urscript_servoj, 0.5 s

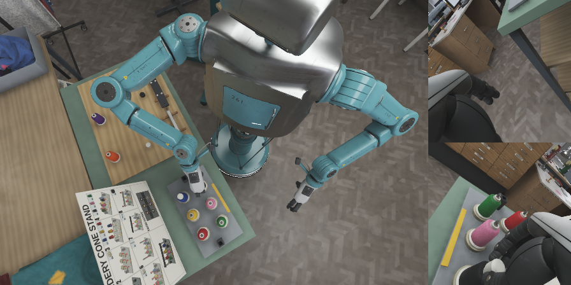R joints 86 36 -109 118 36 -54 69, 430 -64 100, 0 0 -100, 83 56 0, 14, tips 16 31 124, 21 60 125, 4 60 125. L joints -32 52 -8 128 7 -48 48, 294 325 -14, 0 0 -100, -100 0 0, 96, tips 15 12 123, 21 -106 124, 4 -106 125. Torso joints 358. Base. Camera 477 44 928, -27 -15 -95, -41 91 -3
servoj([1.5083, 0.6258, -1.9051, 2.0590, 0.6232, -0.9355, 1.2124]) # right
rq_move(217) # right
set_thumb([0.016, 0.031, 0.124]) # right
set_index([0.021, 0.060, 0.125]) # right
set_middle([0.004, 0.060, 0.125]) # right
servoj([-0.5506, 0.9137, -0.1397, 2.2299, 0.1174, -0.8358, 0.8393]) # left
rq_move(0) # left
set_thumb([0.015, 0.012, 0.123]) # left
set_index([0.021, -0.106, 0.124]) # left
set_middle([0.004, -0.106, 0.125]) # left
set_torso([0.358])
set_base([0.000, 0.000, 0.0000])

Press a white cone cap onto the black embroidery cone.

servoj([1.5265, 0.6356, -1.9138, 2.0518, 0.6564, -0.8883, 1.1494]) # right
rq_move(200) # right
set_thumb([0.016, 0.027, 0.124]) # right
set_index([0.021, 0.062, 0.125]) # right
set_middle([0.004, 0.064, 0.125]) # right
servoj([-0.5498, 0.9135, -0.1404, 2.2288, 0.1177, -0.8354, 0.8391]) # left
set_base([0.000, 0.000, -0.0003])
